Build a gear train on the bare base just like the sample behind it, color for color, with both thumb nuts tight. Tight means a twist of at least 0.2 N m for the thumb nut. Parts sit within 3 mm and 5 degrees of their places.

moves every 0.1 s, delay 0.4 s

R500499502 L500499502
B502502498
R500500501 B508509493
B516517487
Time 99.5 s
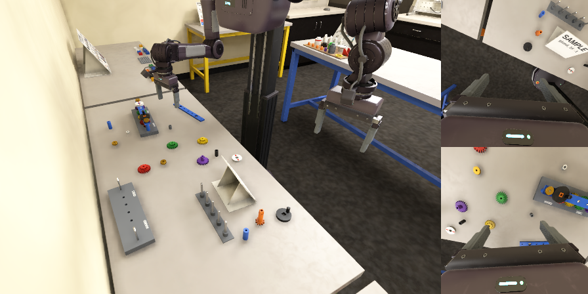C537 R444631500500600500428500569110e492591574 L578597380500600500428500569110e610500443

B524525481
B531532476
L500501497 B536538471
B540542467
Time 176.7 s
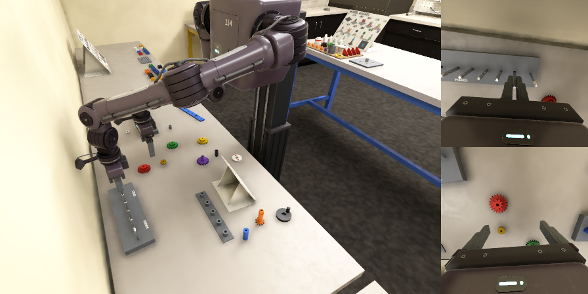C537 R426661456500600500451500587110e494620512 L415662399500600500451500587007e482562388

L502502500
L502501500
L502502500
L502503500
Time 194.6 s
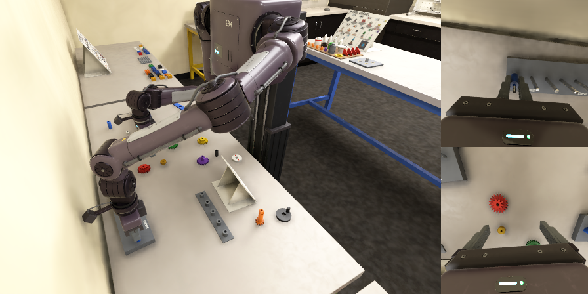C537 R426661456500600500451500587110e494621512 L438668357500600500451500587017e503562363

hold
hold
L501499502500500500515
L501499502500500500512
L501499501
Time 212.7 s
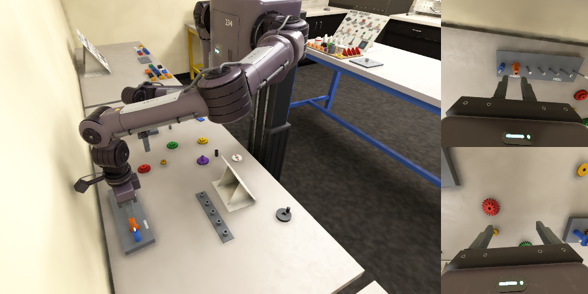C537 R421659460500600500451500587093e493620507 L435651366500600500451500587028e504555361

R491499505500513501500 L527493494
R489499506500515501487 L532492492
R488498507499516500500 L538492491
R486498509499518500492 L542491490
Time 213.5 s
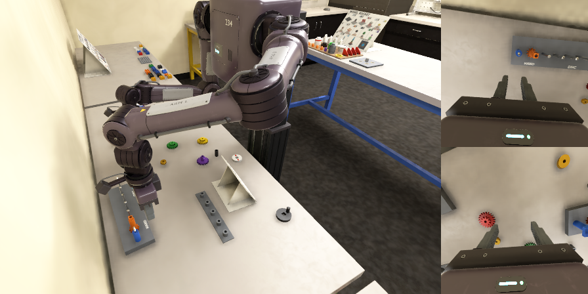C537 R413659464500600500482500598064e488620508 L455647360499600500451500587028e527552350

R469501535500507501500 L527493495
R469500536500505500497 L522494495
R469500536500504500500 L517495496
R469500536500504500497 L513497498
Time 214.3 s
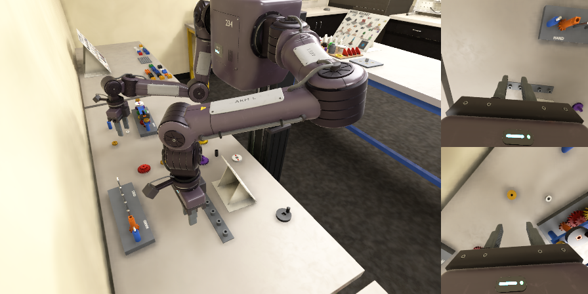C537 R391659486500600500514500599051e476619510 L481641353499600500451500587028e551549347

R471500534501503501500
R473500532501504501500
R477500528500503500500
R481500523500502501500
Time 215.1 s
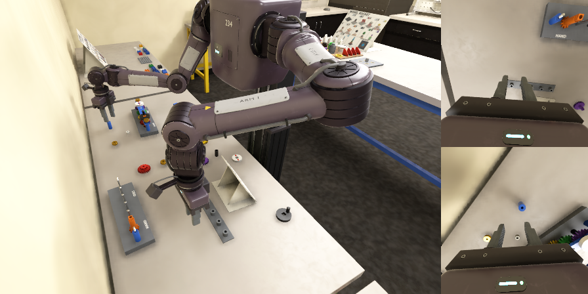C537 R363660517500600500525500597043e452610520 L483641352500600500451500587028e553548347

hold
R502499500500500501494
hold
hold
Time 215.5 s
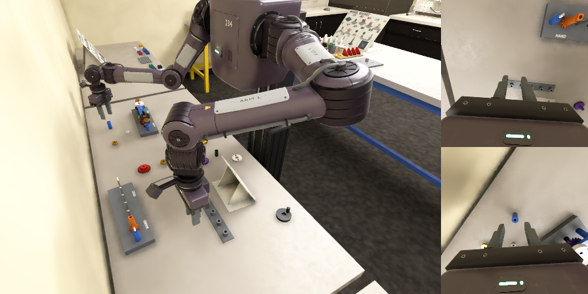C537 R359660521501600500527500596043e449608521 L483641352500600500451500587028e553548347

R501499500500500500504
hold
hold
hold
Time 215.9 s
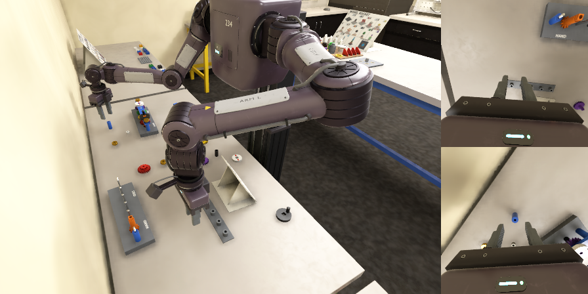C537 R360660521500600501527500596040e450608521 L483641352500600500451500587028e553548347

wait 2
R500503501
R500506501
R500509502
R500512502
R500515502
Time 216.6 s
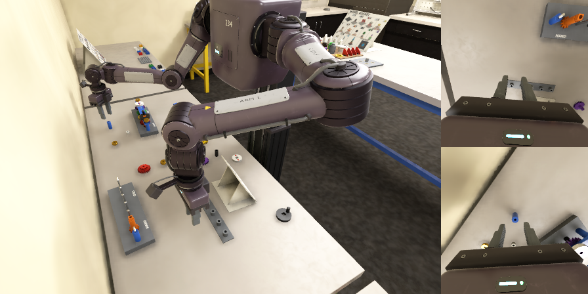C537 R359660521500600501527500596040e449608521 L483641352500600500451500587028e553548347

R500516502
R501515502
R501513501
R501510500e495495504
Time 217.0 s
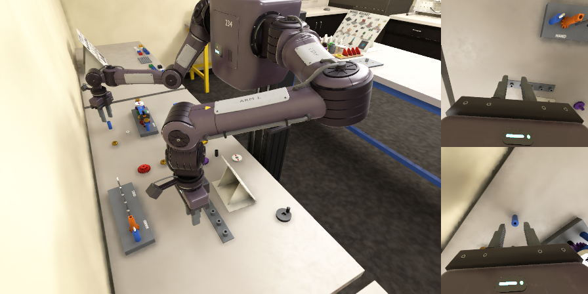C537 R359666521500600501527499596040e449608522 L483641352500600500451500587028e553548347

R501506500
hold
hold
R501499500
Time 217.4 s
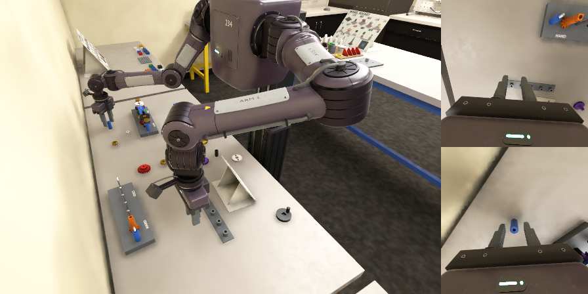C537 R359672521500600501527499596040e448607524 L483641352499600500451500587028e553548347

hold
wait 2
R501499500
hold
hold
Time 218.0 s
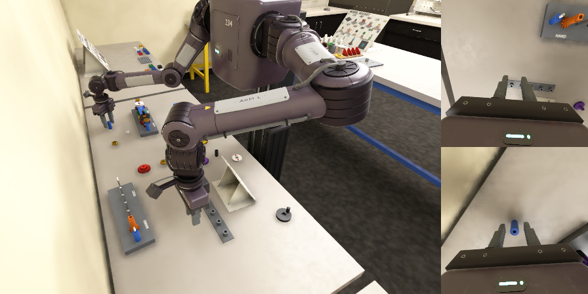C537 R359673521500600501527500596040e448607524 L483641352500600500451500587028e553548347

R501499500500499500460
hold
hold
hold
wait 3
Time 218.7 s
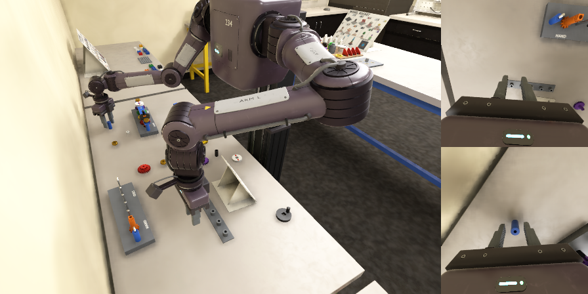C537 R359673521500600501527499596039e448607524 L483641352500600500451500587028e553548347

hold
hold
hold
R501497500 L501497501
R501490500e497489499 L501490501e497492500
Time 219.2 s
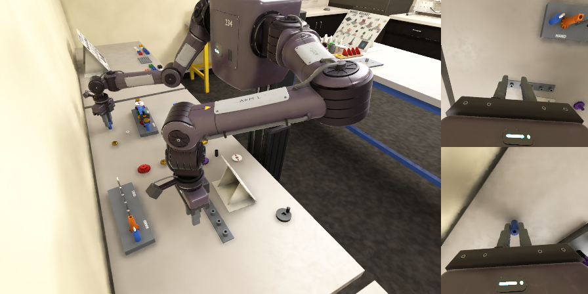C537 R359673521500600501527499596017e448607524 L483641352500600500451500587028e553548347

R501482501e497480500 L501482501e497483500
R501477501e497477500 L501478501e497479500
R502477501e498478499 L501477501e497480500
R501480500e497477500 L501480500e496480500
R500487500e496481500 L501488500e496485500
Re497491500
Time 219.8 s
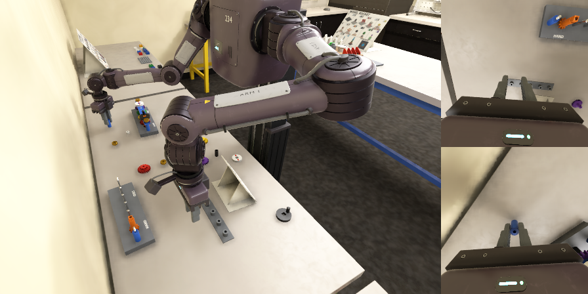C537 R359669521500600501527499596017e448603524 L483637352500600500451500587028e553544347

hold
hold
hold
L501498501
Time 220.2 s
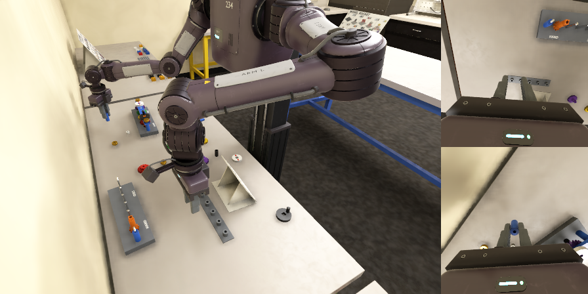C537 R359660521500600501527499596017e448594524 L483628352499600500451500587028e553536347

R503498499
R505497495500501500500
R508496490
R512494484500501500500
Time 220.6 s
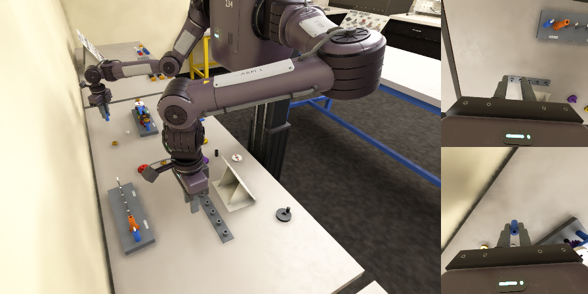C537 R359660521500600501527499596017e448594524 L483629352500600500451500587028e553536347

R516493479
R518492474499502500500
R521491471
R523490468500502500500
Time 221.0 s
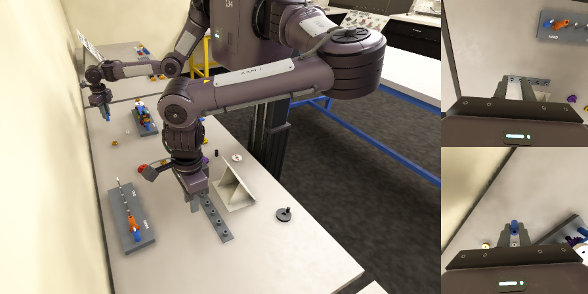C537 R360660519500600501527499596017e450596523 L483628353500600500451500587028e553536347

R523490467
R523489467500502500500
R523489468500503499500
R524490468
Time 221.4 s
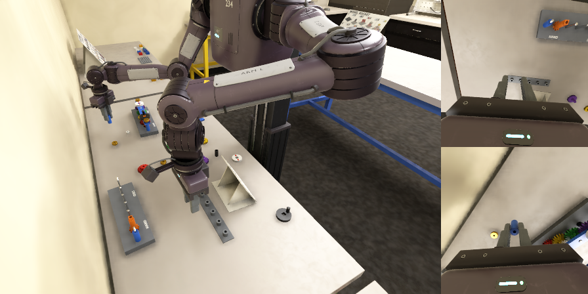C537 R369656506500600500530500595017e460601516 L483628352500600500451500587028e553536347

R523490469499502500500
R522491470499502500500
R520491473500502500500
R517492478
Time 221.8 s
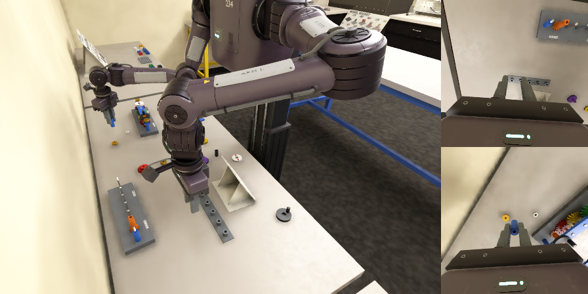C537 R379651490500600501534499594017e467604512 L483628352500600500451500587028e553536347

R513494483499501500500
R510495487
R507497492
R503498497
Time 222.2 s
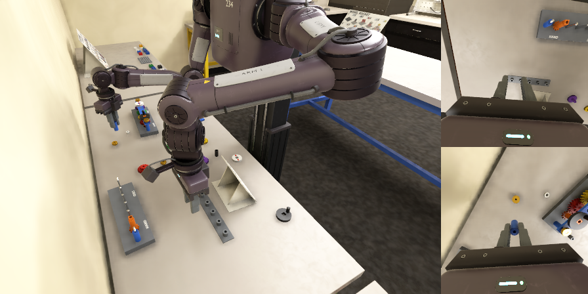C537 R388647477499600501536500593017e472605510 L483628352500600500451500587028e553536347

hold
hold
hold
hold
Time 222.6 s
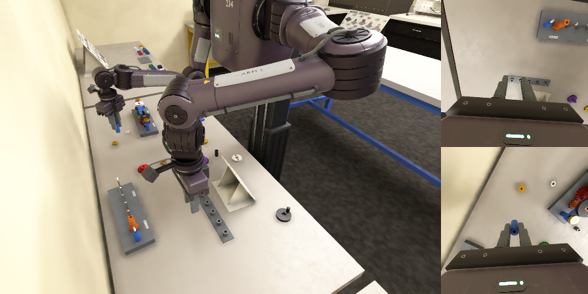C537 R392645471499600500537500593017e474605509 L483628352499600500451500587028e553536347

hold
R500500502
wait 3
B500502501
B501509504
R501499501 B503521508
B504532513
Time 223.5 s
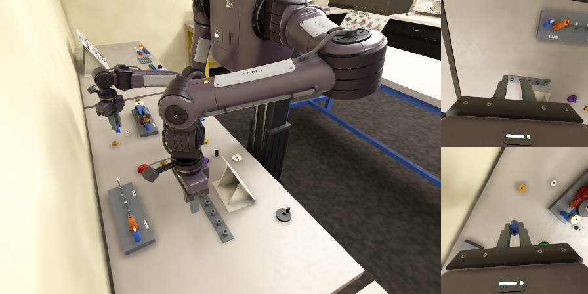C537 R392645472500600500537500593017e474605509 L483628352499600500451500587028e553536347

B505541517
B506548520
B506552521
B506551521
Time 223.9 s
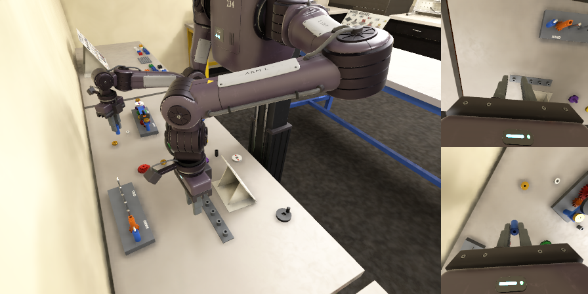C537 R394646465500600499535501594017e476605500 L487628347500600499450501586028e559536340

B505547520
B505540517
B504532513
B503521509
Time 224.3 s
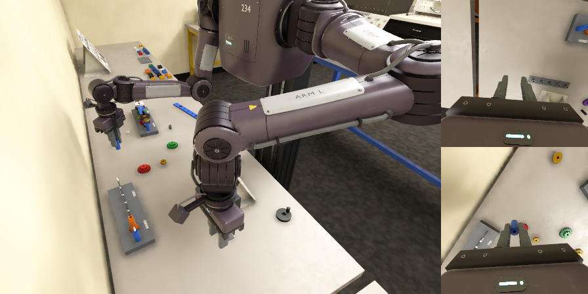C537 R404645434500600500529500596017e484605475 L505629323500600500444500583028e577536321

B501510505
hold
hold
hold
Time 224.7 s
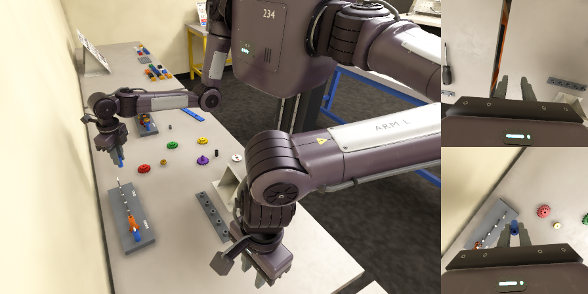C537 R413645414499600500525500597017e489605462 L518629307499600500441499580028e587536311

hold
hold
hold
hold
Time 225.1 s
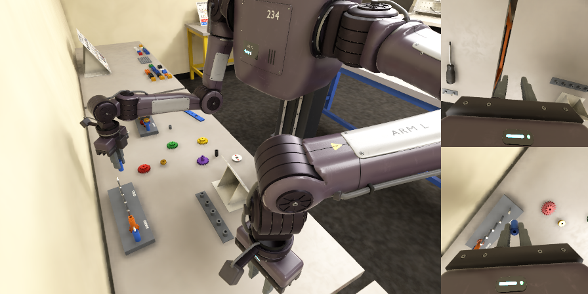C537 R414645412500600499524501597017e490605459 L520628305500600500440500580028e590536309

hold
R498500501
R497501500
R495503499
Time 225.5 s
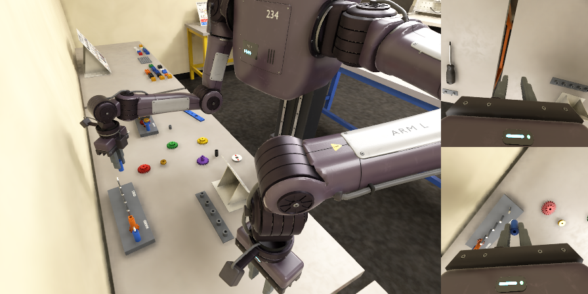C537 R414645411500600500524500597017e490605459 L520629305499600500440500580028e590536309

R494504498
R493503498
R493503498
R495503499
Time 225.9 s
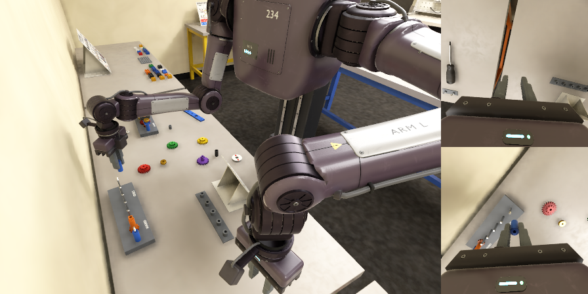C537 R413646411500600500524500597017e489605459 L520628305499600500440500580028e590536309

R497501499500499500500
hold
R500500501500500500500
hold
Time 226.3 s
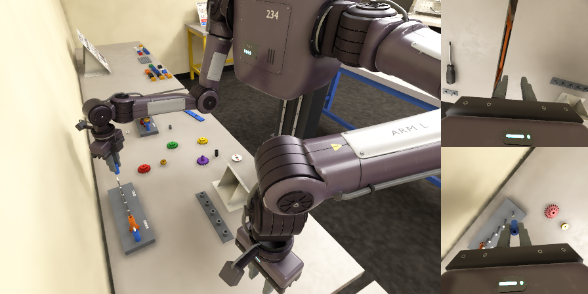C537 R410648409500600500524500597017e486604458 L520628305499600500440500580028e590536309

hold
hold
hold
hold
